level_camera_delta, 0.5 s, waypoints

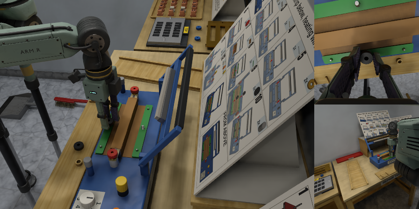R -153 568 624, 0 100 0, -31 0 -95, 26. Base. Camera 660, -2 64 77, 100 4 0

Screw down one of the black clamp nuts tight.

R500501501500498500515 B500500500
